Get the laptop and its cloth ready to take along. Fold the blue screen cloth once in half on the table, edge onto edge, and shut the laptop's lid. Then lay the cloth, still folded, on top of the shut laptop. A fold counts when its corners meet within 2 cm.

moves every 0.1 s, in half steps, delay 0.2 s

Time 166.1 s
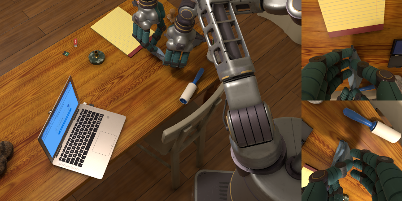C557 R533891559487599502491501400000t500489730i537507732m500515735r463508732e640763517 L507892586509599489577500563000t500511729i537491732m500484734r463490732e550741518

R484442474499528501500 L476452475500494503500
R478442471499528499500 L474452473501492501500
R477444470499526499500 L471452470501494501500
R477448467499526499500 L467456468500494500500
R475448466500526500500e472476480 L468462467500494500500
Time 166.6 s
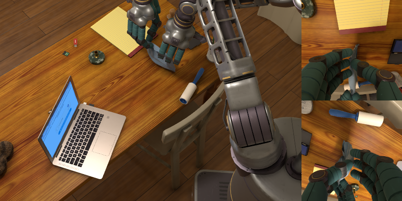C557 R528877554485599505465500406000t500489730i537507732m500515735r463508732e640750513 L501881580509599490574500567000t500511729i537491732m500484734r463490732e548732513

R470456463500524500500 L463468464500496503500
R467464460499522499500 L463474461500498503500
R464474457497516497500 L461482460501498501500
R459484454499510499500 L457488458
R459494451499508499500 L457494458500500503500
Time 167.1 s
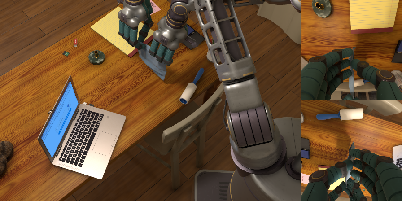C557 R520866545487599508445499417000t500489730i537507732m500515735r463508732e634742507 L492873572508599492571500570000t500511729i537491732m500484734r463490732e545724507

R459500451499508499500 L460498458500500503500
R459498454499508499500 L461500457
R459500454499508499500 L457500458501500501500
R463500455499506499500 L461498462
R470500460500504500500 L468498467500500503500
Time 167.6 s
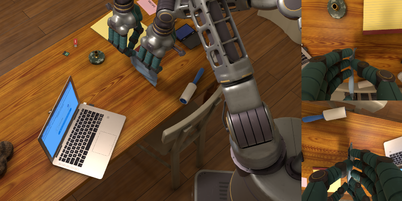C557 R508866534489599507438499422000t500489730i537507732m500515735r463508732e622742501 L480874561507600493571500570000t500511729i537491732m500484734r463490732e539720502

R484496477 L483498480
R496496490500500500500 L496496493
Rr500499500
hold
R504498496
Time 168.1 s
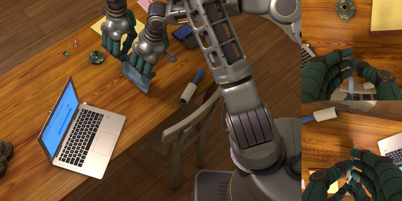C557 R503866528491599507436500423000t500489730i537507732m500515735r463508732e615743496 L474874556506600494571500570000t500511729i537491732m500484734r463489732e535719500

Rm500491497
Ri500499500
hold
L503496500
hold
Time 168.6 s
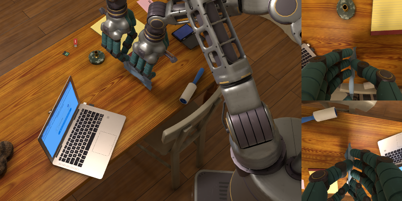C557 R502866527491599507436500423000t500489730i537507732m500515735r463507732e615743496 L474874556506600493571501570000t500511729i537491732m500484734r463489732e536719500

R503496497
hold
hold
hold
hold
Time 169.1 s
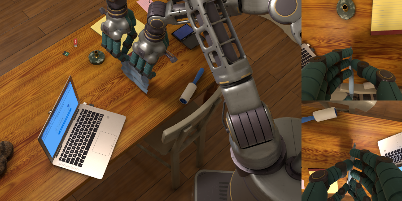C557 R502866527491599507436499423000t500489730i537506732m500515735r463507732e615743496 L474874556506600493571501570000t500511729i537491732m500484734r463489732e536719500

hold
hold
hold
hold
hold
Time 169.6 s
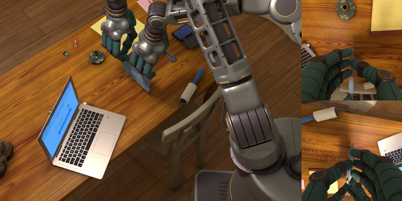C557 R502866527491599507436500423000t500489730i537506732m500515735r463507732e615743496 L474874556506600493571501570000t500511729i537491732m500484734r463489732e536719500

hold
hold
hold
hold
hold
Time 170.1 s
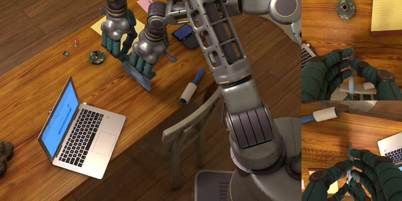C557 R502866527491599507436500423000t500489730i537506732m500515735r463507732e615743496 L474874556506600493571501570000t500511729i537491732m500484734r463489732e536719500

hold
hold
hold
hold
hold
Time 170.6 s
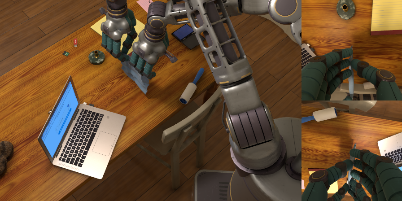C557 R502866527491599507436499423000t500489730i537506732m500515735r463507732e615743496 L474874556506600493571501570000t500511729i537491732m500484734r463489732e536719500

hold
hold
hold
hold
hold
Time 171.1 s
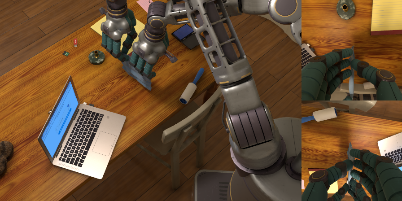C557 R502866527491599507436499423000t500489730i537506732m500515735r463507732e615743496 L474874556506600493571501570000t500511729i537491732m500484734r463489732e536719500

hold
hold
hold
hold
hold
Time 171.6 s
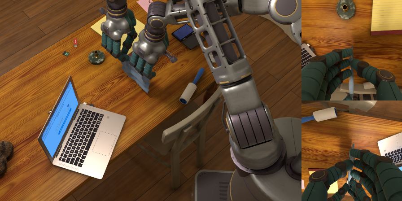C557 R502866527491599507436499423000t500489730i537506732m500515735r463507732e615743496 L474874556506600493571501570000t500511729i537491732m500484734r463489732e536719500

hold
hold
hold
hold
hold
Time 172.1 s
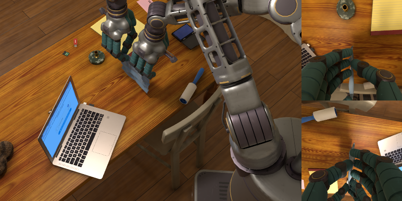C557 R502866527491599507436499423000t500489730i537506732m500515735r463507732e615743496 L474874556506600493571501570000t500511729i537491732m500484734r463489732e536719500

hold
hold
hold
hold
hold
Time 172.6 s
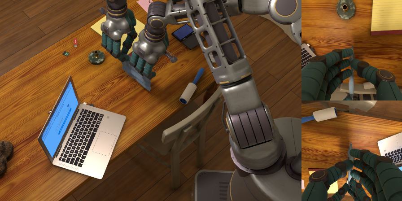C557 R502866527491599507436499423000t500489730i537506732m500515735r463507732e615743496 L474874556506600493571501570000t500511729i537491732m500484734r463489732e536719500

hold
hold
hold
hold
hold
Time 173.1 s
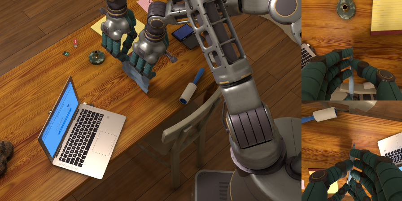C557 R502866527491599507436499423000t500489730i537506732m500515735r463507732e615743496 L474874556506600493571501570000t500511729i537491732m500484734r463489732e536719500

hold
hold
hold
hold
hold
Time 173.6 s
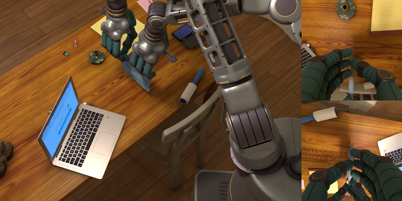C557 R502866527491599507436499423000t500489730i537506732m500515735r463507732e615743496 L474874556506600493571501570000t500511729i537491732m500484734r463489732e536719500

hold
hold
hold
hold
hold
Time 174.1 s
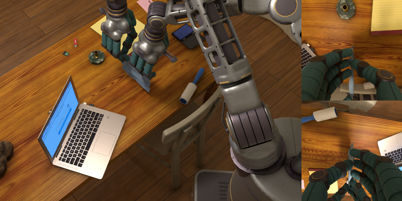C557 R502866527491599507436499423000t500489730i537506732m500515735r463507732e615743496 L474874556506600493571501570000t500511729i537491732m500484734r463489732e536719500

hold
hold
hold
hold
hold
hold
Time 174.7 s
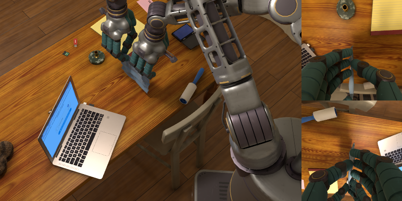C557 R502866527491599507436500423000t500489730i537506732m500515735r463507732e615743496 L474874556506600493571501570000t500511729i537491732m500484734r463489732e536719500

hold
hold
R507510502500502500500 L506510503
R511526506500504500500 L510524507
R517534509500504500500 L513534510
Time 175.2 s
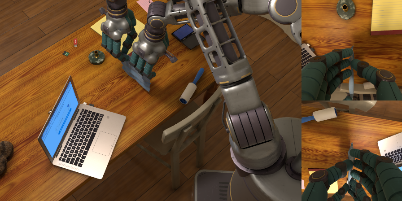C557 R502866527491599507436499423000t500489730i537506732m500515735r463507732e615743496 L474874556506600493571501570000t500511729i537491732m500484734r463489732e536719500

R517532512501504501500 L512532513
R520526512e507524516 L514528514
R522524515500502500500 L517526514
R525522517500502500500 L519524517
R525522518500502500500 L522522520
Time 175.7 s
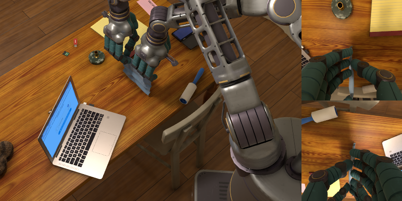C557 R505874530491599508433500426000t500489730i537506732m500515735r463507732e616746499 L477882558506600493571501570000t500511729i537491732m500484734r463489732e536725504

R525522517 L522520520
R526522519500502500500 L522518520
R526520519501502501500 L522518520
R526520519 L524518522
R526518519500502500500 L524518522
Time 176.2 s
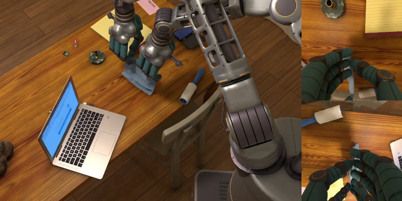C557 R510881535491599508432500427000t500489730i537506732m500515735r463507732e619749502 L482889564506600492571501570000t500511729i537491732m500484734r463489732e538730508

R526520519500502500500 L524520522
R526522519 L522520520
R526520519 L522520520503500500500
R526520519500502500500 L522520520
R526518519 L522518520
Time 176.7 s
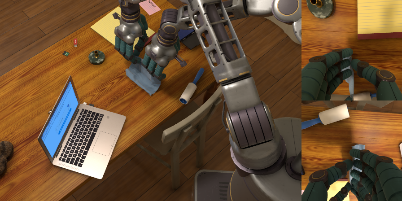C557 R516887541490599509430500428000t500489730i537506732m500515735r463507732e622751505 L488896569506600492571501570000t500511729i537491732m500484734r463489732e540736512

R526520519501502501500 L522518520
R524516516 L519516517
R517510509 L513508510
R510500502
hold
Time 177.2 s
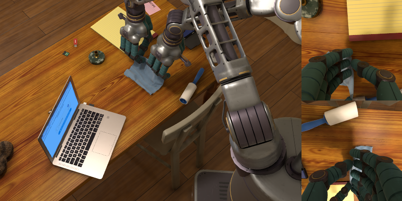C557 R521893546490599509429499429000t500489730i537506732m500515735r463507732e625754508 L493902575506600493571501570000t500511729i537491732m500484734r463489732e543741516

hold
hold
hold
hold
hold
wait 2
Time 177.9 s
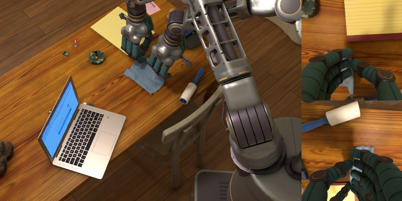C557 R522894547490599510429499429000t500489730i537506732m500515735r463507732e626754508 L494902576506600493571500570000t500511729i537491732m500484734r463489732e543741516

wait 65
Le486510500
L500496497e468506489
Le455504482
Le451506481
Le454506481
Le450510479
